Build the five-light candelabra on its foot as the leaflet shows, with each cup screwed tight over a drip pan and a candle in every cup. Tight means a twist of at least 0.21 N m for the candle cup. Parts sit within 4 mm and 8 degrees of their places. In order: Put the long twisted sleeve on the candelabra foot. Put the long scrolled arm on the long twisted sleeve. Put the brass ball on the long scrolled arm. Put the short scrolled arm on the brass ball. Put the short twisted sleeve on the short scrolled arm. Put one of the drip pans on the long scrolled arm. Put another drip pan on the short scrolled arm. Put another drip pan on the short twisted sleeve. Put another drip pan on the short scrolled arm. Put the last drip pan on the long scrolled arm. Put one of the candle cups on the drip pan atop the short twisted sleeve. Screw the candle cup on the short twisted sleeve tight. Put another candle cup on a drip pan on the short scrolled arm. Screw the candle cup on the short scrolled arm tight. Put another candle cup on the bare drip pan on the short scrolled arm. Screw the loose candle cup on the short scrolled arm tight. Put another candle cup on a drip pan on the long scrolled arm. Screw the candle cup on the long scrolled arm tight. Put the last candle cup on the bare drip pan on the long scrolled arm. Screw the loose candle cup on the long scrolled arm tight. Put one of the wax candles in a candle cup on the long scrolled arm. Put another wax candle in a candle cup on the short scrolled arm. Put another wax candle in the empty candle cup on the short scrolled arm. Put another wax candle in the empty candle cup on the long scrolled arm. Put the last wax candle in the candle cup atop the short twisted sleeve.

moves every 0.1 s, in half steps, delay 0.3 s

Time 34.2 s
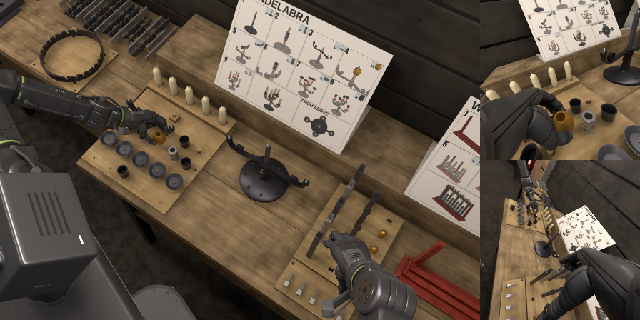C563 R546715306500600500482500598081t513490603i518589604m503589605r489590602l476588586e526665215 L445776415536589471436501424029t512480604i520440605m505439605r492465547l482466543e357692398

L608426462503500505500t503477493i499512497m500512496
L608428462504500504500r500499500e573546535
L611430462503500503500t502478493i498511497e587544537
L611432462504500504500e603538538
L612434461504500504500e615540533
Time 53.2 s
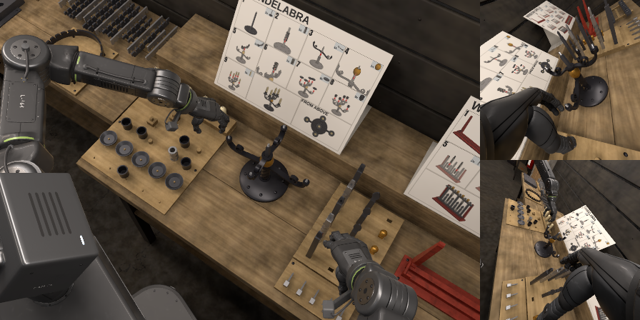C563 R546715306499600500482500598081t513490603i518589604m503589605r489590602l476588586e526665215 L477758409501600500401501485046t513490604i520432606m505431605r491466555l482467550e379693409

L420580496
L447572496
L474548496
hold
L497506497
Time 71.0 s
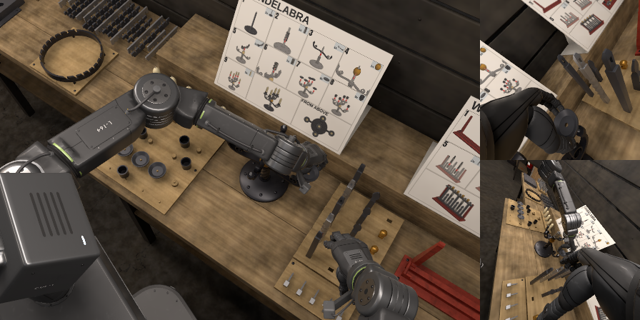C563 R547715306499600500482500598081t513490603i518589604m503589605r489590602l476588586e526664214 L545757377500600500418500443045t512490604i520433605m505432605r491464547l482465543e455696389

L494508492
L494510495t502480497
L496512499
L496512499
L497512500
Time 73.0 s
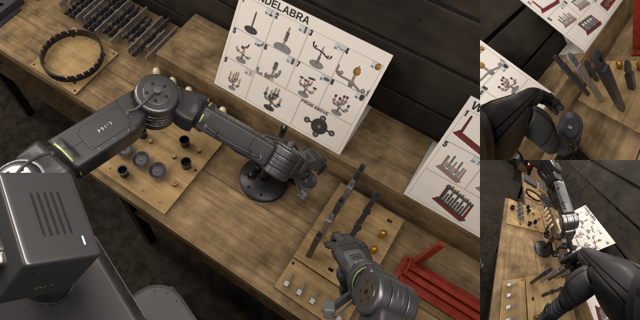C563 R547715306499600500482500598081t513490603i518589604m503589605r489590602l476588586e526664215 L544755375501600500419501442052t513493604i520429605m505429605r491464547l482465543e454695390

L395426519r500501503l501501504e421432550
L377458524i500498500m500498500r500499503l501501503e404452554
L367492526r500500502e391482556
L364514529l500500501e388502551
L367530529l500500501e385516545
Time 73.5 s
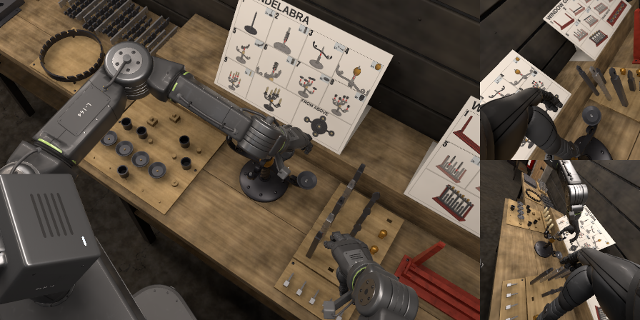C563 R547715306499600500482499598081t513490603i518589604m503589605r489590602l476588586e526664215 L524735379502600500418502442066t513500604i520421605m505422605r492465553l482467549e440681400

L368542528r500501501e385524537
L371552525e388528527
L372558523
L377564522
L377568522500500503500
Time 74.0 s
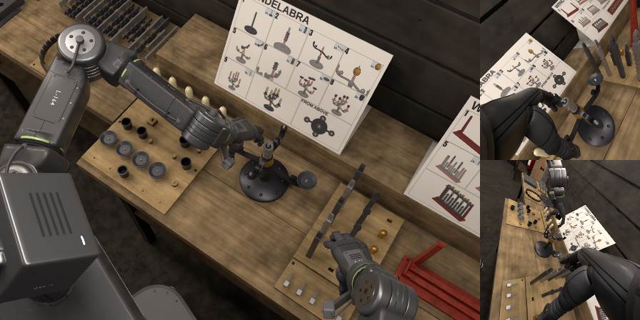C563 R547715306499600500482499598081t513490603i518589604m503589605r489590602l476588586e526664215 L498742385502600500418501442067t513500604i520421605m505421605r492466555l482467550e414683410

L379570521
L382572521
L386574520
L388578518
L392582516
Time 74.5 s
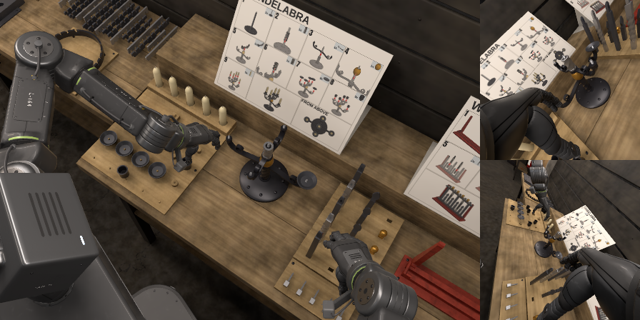C563 R546715306499600500482499598081t513490603i518589604m503589605r489590602l476588586e526664215 L472756390501600500418501442067t513500604i520421605m505421605r492466555l482467550e387692411

L395584516499502501500
L402586514
L413588514
L440584508
L469574502
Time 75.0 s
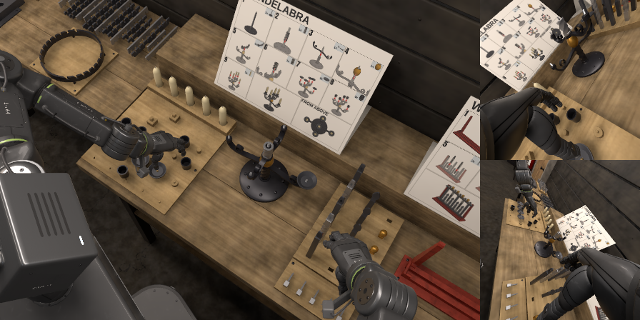C563 R546715306500600500482500598081t513490603i518589604m503589605r489590602l476588586e526664215 L447777395501600500418500443067t513500604i520421605m505421605r492466555l482467550e365697403

L490550499
hold
hold
hold
hold
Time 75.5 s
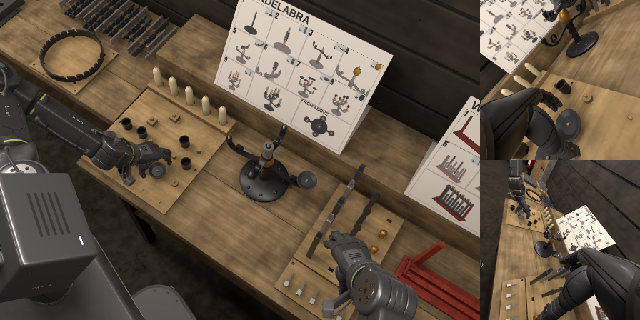C563 R547715306500600500482500598081t513490603i518589604m503589605r489590602l476588586e526664215 L442789396500600499418500443067t513500604i520421605m505421605r492466555l482467550e365699402

hold
hold
L501498499
L501498499
L501498499
hold
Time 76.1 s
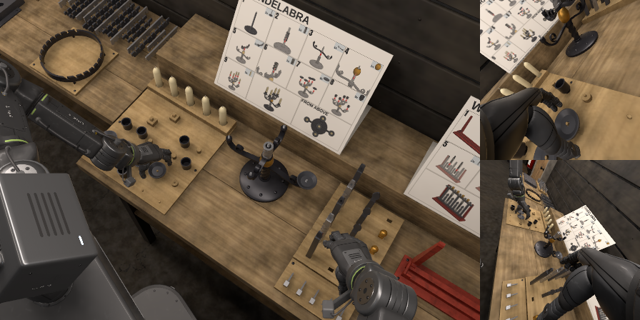C563 R546715306500600500482500598081t513490603i518589604m503589605r489590602l476588586e526664215 L442789396500600499418500443067t513500604i520421605m505421605r492466555l482467550e365699403

hold
L500504500
L500508500503500500500t500496500i500503500m500503500
Lt500494500i500505500m500505500
Lt500492500i500507500m500507500
Li500510500m500510500
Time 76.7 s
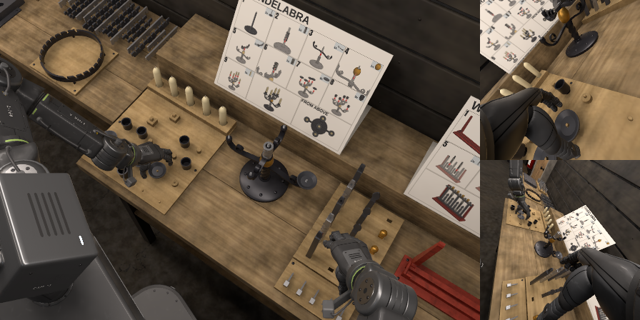C563 R546715306500600500482500598081t513490603i518589604m503589605r489590602l476588586e526664215 L442789396500600500418500443065t513500604i520422605m505422605r492466555l482467550e366700403

L500500497500502500500t500495500i500505500m500505500
Lt500495500i500505500m500505500
L500498500t500495500i500501500m500501500
Lt501488500i500505500m500505499r500499498l500500498
Lt501480498i499508499m500508498r500500497l501500498
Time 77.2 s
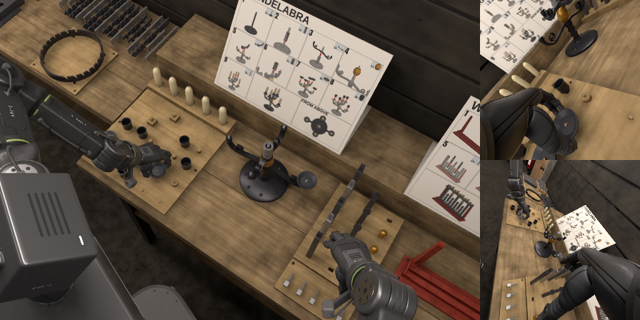C563 R546715306500600500482500598081t513490603i518589604m503589605r489590602l476588586e526664215 L442790396500600501417500444048t513492604i520432605m505432605r492466555l482467550e367700403

Lt501480497i499509499m500508498
Lt501479497i499510499m500510498r500500498l501500498
Li499511499r500500498
Lr500500498l500500498
L499492499t502478496r500500498l500500498
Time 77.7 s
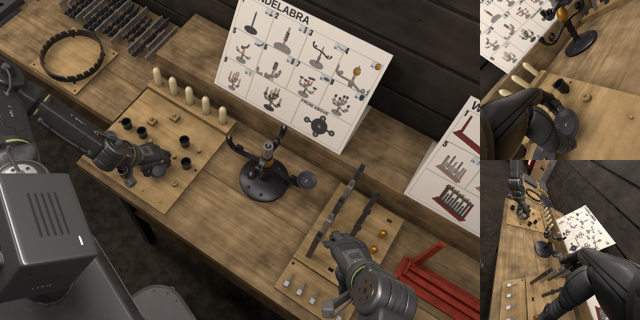C563 R546715306500600500482500598081t513490603i518589604m503589605r489590602l476588586e526664215 L442790396500600501417500444045t512491605i520433605m505433605r492466552l483467547e367700403

L499484499
L500466497r500500498l500499498
L504448498
L523426501t502481497r500499498
L546410509t501482497i499510498m500508498l500499499
L573408511t501484498i499509499m500507499
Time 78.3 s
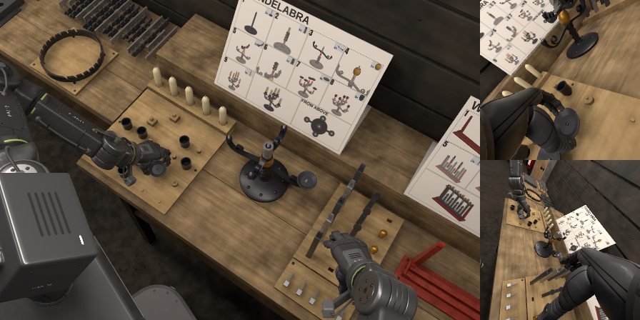C563 R546715306500600500482500598081t513490603i518589604m503589605r489590602l476588586e526664215 L443785396500600501417500444044t513490605i520433606m505434605r492466549l482466544e364698402

L593416516r500499499
L610426517t501484498
L619434520r499499499
L622438520
L622442520
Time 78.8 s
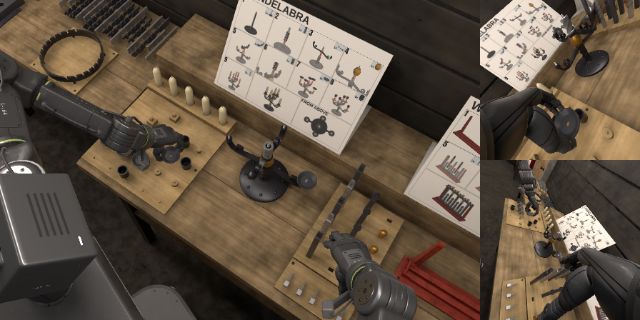C563 R546715306500600500482500598081t513490603i518589604m503589605r489590602l476588586e526664215 L459767399500600500417500444045t513490605i520432606m505433605r492465547l482465543e371696406

L623444521
L623448521
L625452522e617480507
L625456522503498497500e617476497
L627460522
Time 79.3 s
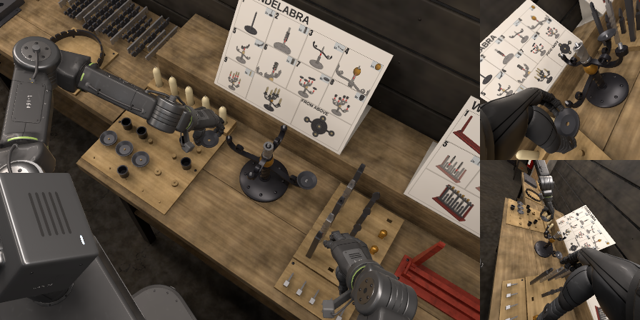C563 R546715306500600500482500598081t513490603i518589604m503589605r489590602l476588586e526664215 L489753404499600500417499444045t513490605i520432606m505433605r491465547l482465543e396694411

L627462522
L629466523
L625472525t501485498i499509499m500506498r500499500
L608484523
L583494518e582504465
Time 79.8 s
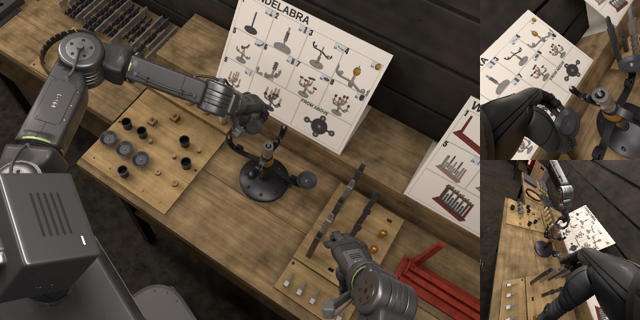C563 R547715306500600500482500598081t513490603i518589604m503589605r489590602l476588586e526664215 L514746409500600500418500443045t513490605i520432606m505433605r491465547l482465543e421690409

L549500511t501484498m500507499e551500476
Lt501482498i499510499e523502489
hold
Lm500508498
L496500502t501483497
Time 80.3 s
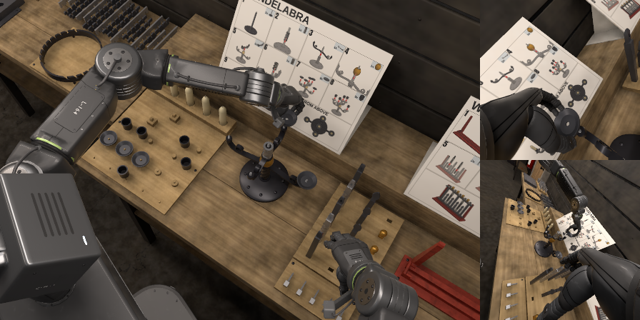C563 R547715306500600500482500598081t513490603i518589604m503589605r489590602l476588586e526664215 L532744412500600501418500443045t513490605i520432606m505433605r491464547l482465543e437690403

hold
L496500496499500499500
L491500492
L488502489497500497500
L488502489
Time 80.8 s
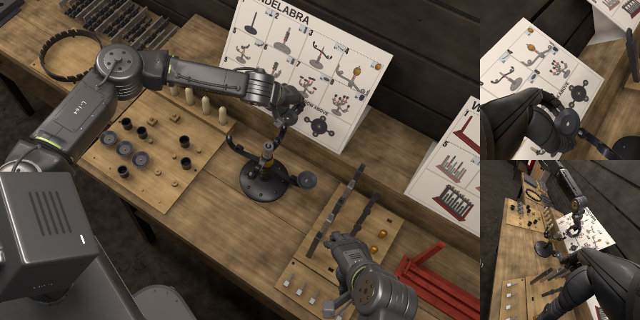C563 R547715306499600500482500598081t513490603i518589604m503589605r489590602l476588586e526664215 L532744412501600501418501443044t513490604i520432606m505434605r491464547l482465543e437690403

L491504489496500499500
L492506491
L492508491
L494510495499500499500
L494512498
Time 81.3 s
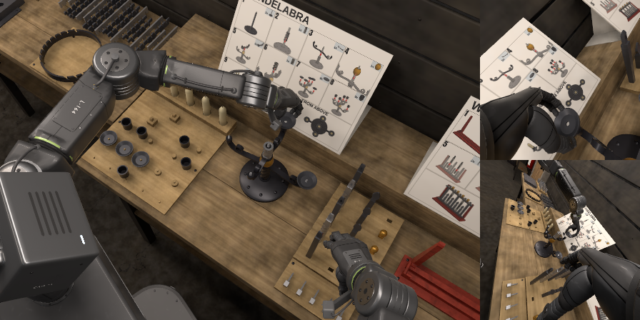C563 R547715306500600500482500598081t513490603i518589604m503589605r489590602l476588586e526664215 L530745410502600499418501443044t513490604i520432606m505434605r491464547l482465543e435691404

L496514499
L496514499
L497512497
L499512499
hold
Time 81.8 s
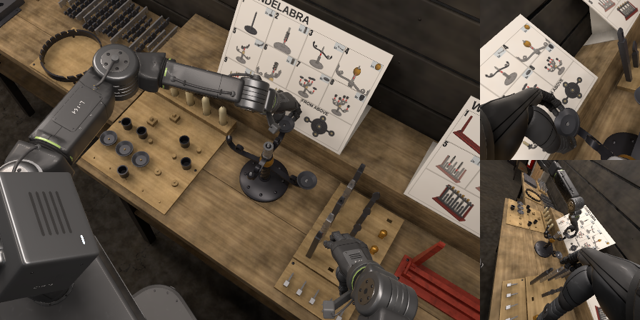C563 R547715306500600500482500598081t513490603i518589604m503589605r489590602l476588586e526664215 L530748409502600498418501443044t513490604i520432606m505434605r491464547l482465543e435692404

hold
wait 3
L496500499
L493500499
hold
hold
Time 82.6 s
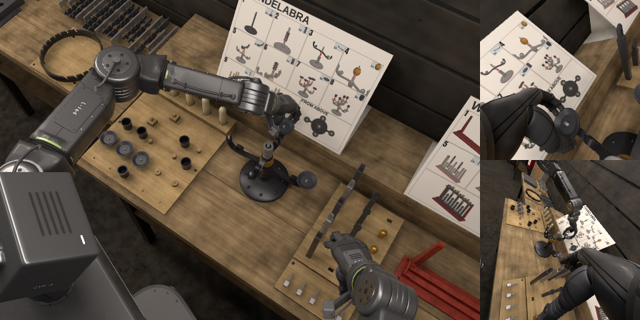C563 R547715306500600500482500598081t513490603i518589604m503589605r489590602l476588586e526664215 L530750409502600498418501443044t513490604i520432606m505434605r491464547l482465543e435693404

hold
Lt501486498i498508499m501506499
L497498500500498500500t500495500i499503500m500502500
Lt500501500i500499500m500499500
L497496500500498500500t500501500
Re502506504 L490478499t500501500i500498500m500498500
Re502504504 L474460499t500502500i500498500m500498500e479476508
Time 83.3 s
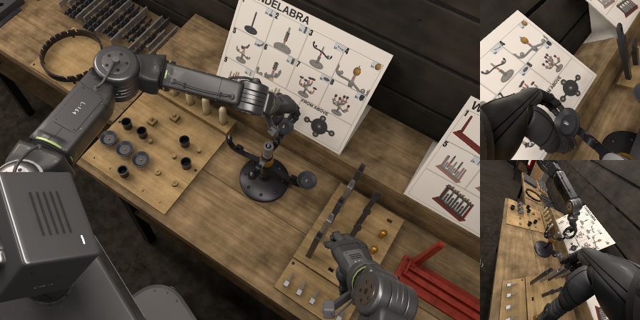C563 R547715306500600500482500598081t513490603i518589604m503589605r489590602l476588586e526664215 L529750409502600498418501442047t513491604i520431606m505433605r491464547l482465543e434693404

L436464497t500504500i500495500m500495500r500500501l500500501
L398482495t500503500i500497500m500496500r500501504
L372506493t500507500i500493500m500492500r500501503l500501504
L365522495t500505500r500502505l500501503
L365534492r500500503l501502503e381512520
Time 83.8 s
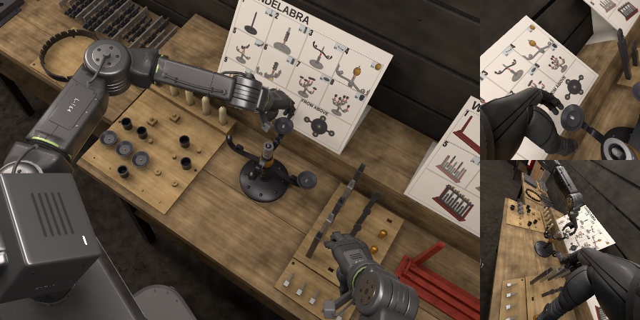C563 R547715306499600500482499598081t513490603i518589604m503589605r489590602l476588586e526664214 L521745409503600498419501442055t513495604i520426606m505428605r491464548l481465544e426690408

L368540492t500502500m500498500r500499503l501501503e382510510
L369544491499504501500r500500502
L370546489500510503500
L370548489500516503500l500500501
L369550491500520503500r500501501
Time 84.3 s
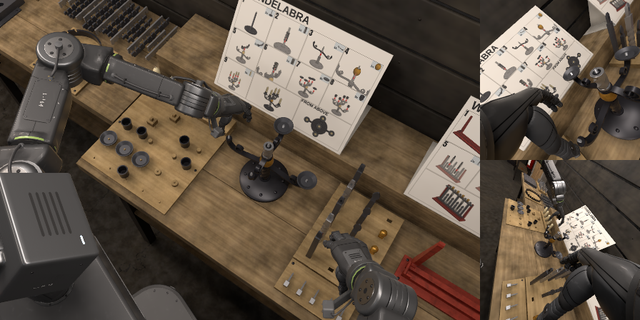C563 R547715306499600500482499598081t513490603i518589604m503589605r489590602l476588586e526664215 L492752408503600499418502442067t513500604i520421606m505421605r491465554l482467549e399692412

L371552492500522503500
L372554491500524503500
L373554492500524503500
L375556493500524503500
L378558493501522501500
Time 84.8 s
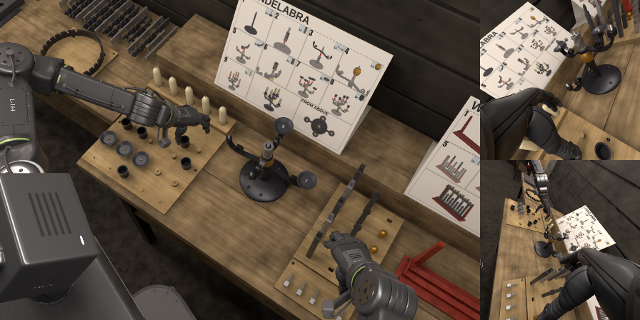C563 R546715306499600500482500598081t513490603i518589604m503589605r489590602l476588586e526664215 L461764406502600499410501456067t513501604i520421606m505421605r492466555l482467550e371695406

L381562493501522501500
L388566491500518500500
L401570495499514501500e460492464
L433572494499508501500e489506488
L467568498
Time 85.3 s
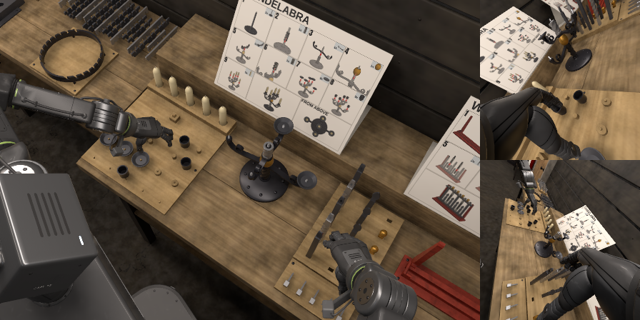C563 R546715306500600500482500598081t513490603i518589604m503589605r489590602l476588586e526664215 L438776405501600500404501471067t513501604i520421606m505421605r492466555l482467550e351693394

L490548496
L499522499501502501500
L500506497
hold
hold
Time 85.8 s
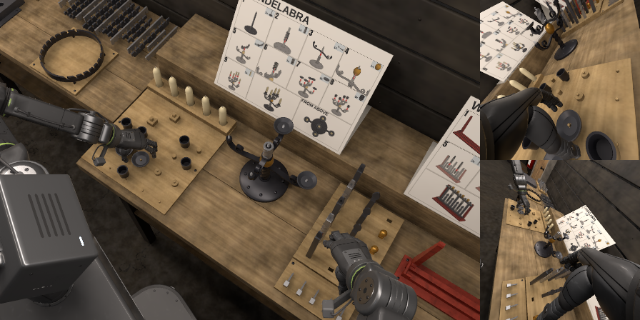C563 R547715306500600500482500598081t513490603i518589604m503589605r489590602l476588586e526665215 L429789405500600500403500474067t513501604i520421606m505421605r492466555l482467550e351695393

L500504497
L500508497499498499500t500497500i500501500m500503500
Lt500495500i500503500m500505500
L500502497500500500500t500493500i500506500m500507500
L499500499500502500500t500489500i500510500m500510500
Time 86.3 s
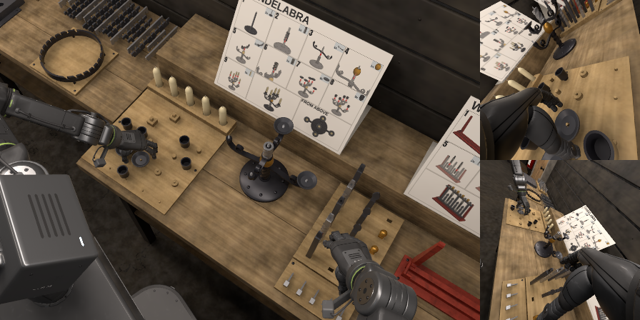C563 R546715306500600500482500598081t513490603i518589604m503589605r489590602l476588586e526665215 L429789405500600500403500474066t513500605i520421606m505422605r492466555l482467550e352696394

Lt500495500i500510500m500505500
L499500499500502500500t500496500i500503500m500505500
Lm500502500
Lt500489499i499503499m500505499r500500499l500500499
Lt501481498i499507499m500508498r500500497l501500498
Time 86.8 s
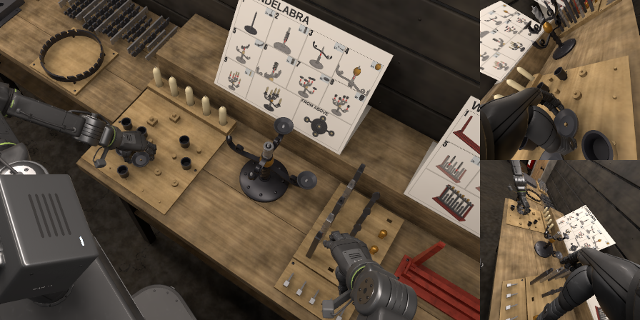C563 R546715306500600500482500598081t513490603i518589604m503589605r489590602l476588586e526665215 L429790405500600499403500475048t513492605i520431606m505431606r492466555l482467550e352696394

Lt501480497i499509499m500509498
Lt501479496i499510499m500511497r500500498l501499498
Li499511499r500500498l501500498
Lr500500498l500500498
Li499510499r500500498l500500498
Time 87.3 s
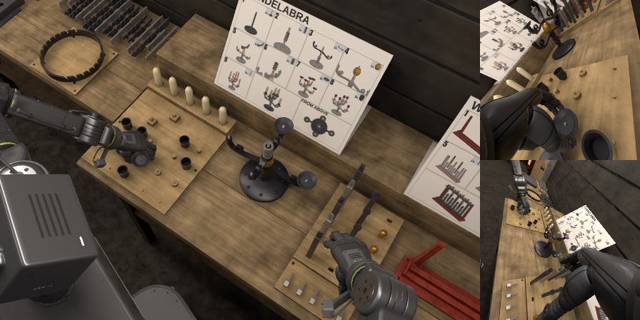C563 R546715306500600500482500598081t513490603i518589604m503589605r489590602l476588586e526665215 L429790405500600499403500475045t513489604i520432605m505432605r492466551l482467546e352696394

hold
L500498497m500511498r500500498l500499498
hold
hold
Lt500480497r500499499l500499499
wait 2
L500492500t501482497i499508499m500510498r500499499
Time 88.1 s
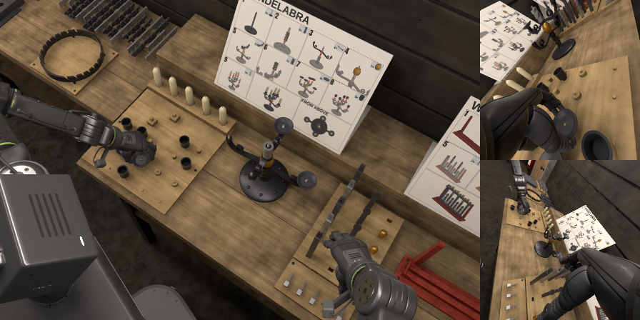C563 R546715306500600500482500598081t513490603i518589604m503589605r489590602l476588586e526665215 L429790404500600499403500475045t513489604i520432605m505432605r492466548l482466543e352696394

L500482500
L499464499
L503444497r500499499
L522422496501496499500
L548408494500490500500
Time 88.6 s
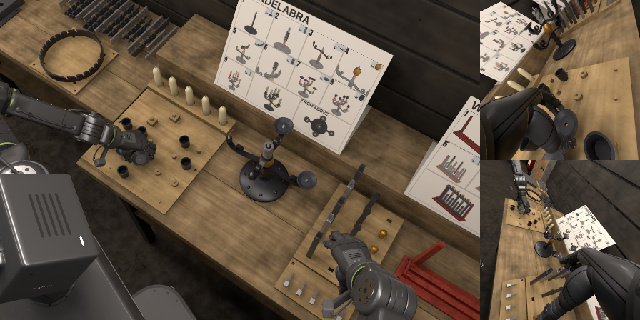C563 R546715306500600500482500598081t513490603i518589604m503589605r489590602l476588586e526665215 L429787405500600500403500475045t513490604i520432605m505432605r492465547l482465543e351695393

L575406491500488500500
L596410489500486500500
L611418486500486500500
L620424486501484499500
L622432486501484499500
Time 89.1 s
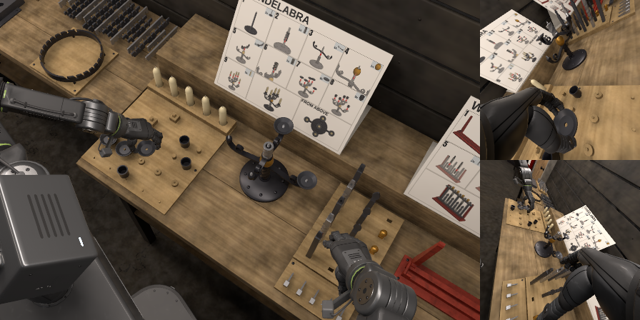C563 R546715306500600500482500598081t513490603i518589604m503589605r489590602l476588586e526665215 L441769404500600500405500469045t513490604i520432605m505432605r492464547l482465543e351693394

L624436484501486499500e618504562
L625442485500486500500e629500556
L625444485501486499500e636496546
L627448487501484499500e640494536
L630450487501484499500e645490524
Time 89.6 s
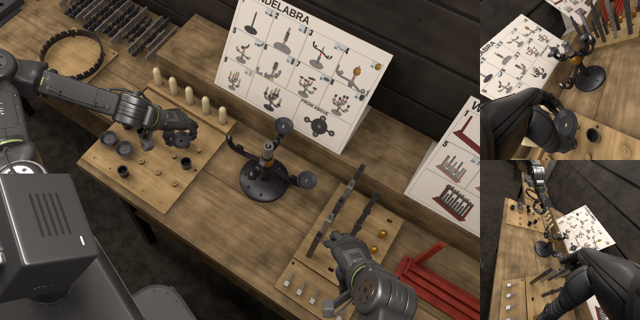C563 R546715306500600500482500598081t513490603i518589604m503589605r489590602l476588586e526664215 L468754401500600500409500458045t513490604i520432605m505432605r492464547l482465543e374695407

L630452487501486499500e641488513
L631454485501486499500e644486500
L632458484501486499500e641486489
L629462484501486499500e636488479
L611474486e615492473
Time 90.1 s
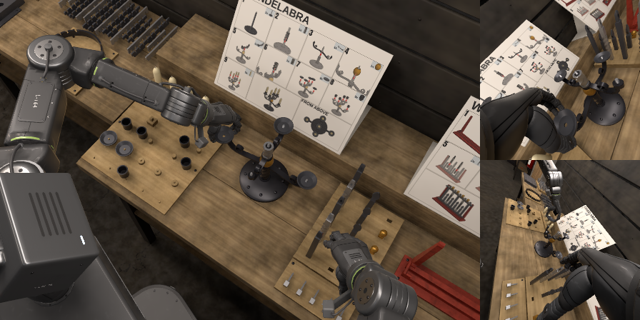C563 R547715306500600500482500598081t513490603i518589604m503589605r489590602l476588586e526664215 L500743398500600500415500447045t513490604i520432605m505432605r492464547l482465543e405693412

L587486489e586498475
L552494493e551500484
hold
L501500501500500497500
L496500502
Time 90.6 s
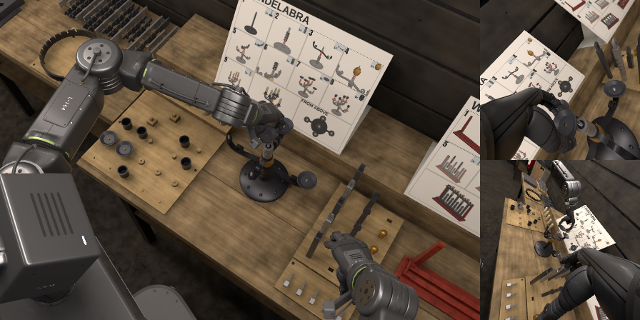C563 R547715306500600500482500598081t513490603i518589604m503589605r489590602l476588586e526664215 L520739395499600500418499443045t513490604i520432605m505432605r492464547l482465543e428691407

hold
Lt500481497
hold
hold
L496500502
hold
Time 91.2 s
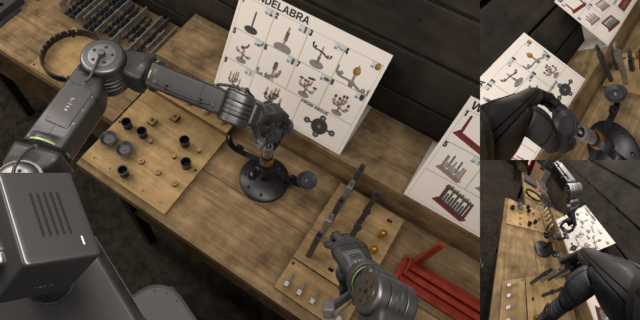C563 R547715306499600500482500598081t513490603i518589604m503589605r489590602l476588586e526664215 L521739395500600500418500443045t513490604i520432605m505432605r492464547l482465543e429691407

hold
L497498500
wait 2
L497498497
L495500493503500500500
L495500488
L495502485504500501500
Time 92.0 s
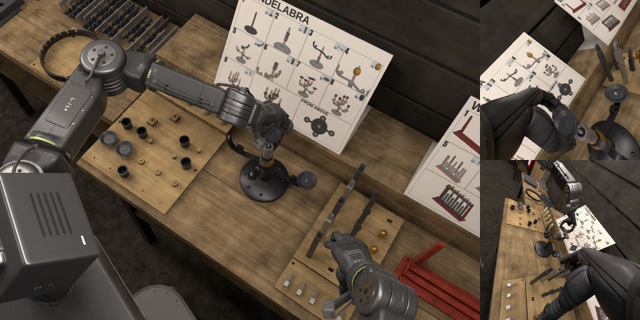C563 R547715306500600500482500598081t513490603i518589604m503589605r489590602l476588586e526664215 L520739395500600500418500443045t513490604i520432605m505432605r492464547l482465543e429691407

L495502485e507494498
L494504486504500501500e510490495
L495506488e508490497
L495508488e508492497
Re502502504 L495508490501500501500e507492498
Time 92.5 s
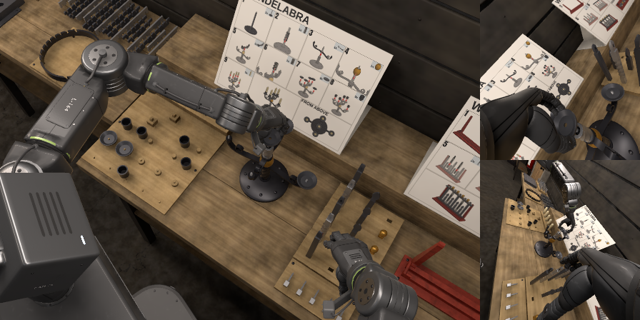C563 R547715306500600500482500598081t513490603i518589604m503589605r489590602l476588586e526664215 L520740392500600503418501443045t513490604i520432605m505432605r492464547l482465543e430691406

L495510493e504498498
L496512496e504504498
L496512499e504506498
L497514500e504504498
L497514500e504504498
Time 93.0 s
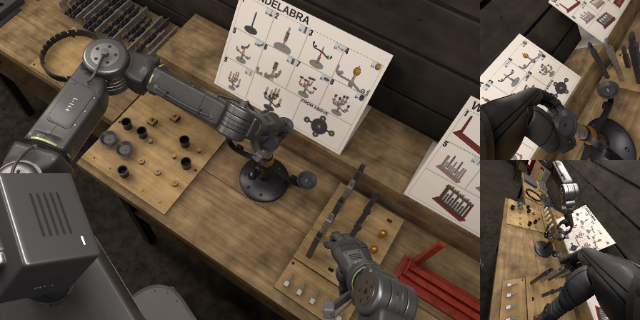C563 R547715306500600500482500598081t513490603i518589604m503589605r489590602l476588586e526664215 L519742391499600504418501443045t513489604i520432605m505432605r492464547l482465543e431690406

Le504504498
hold
hold
hold
L497502500t500487499i499505500m501508499
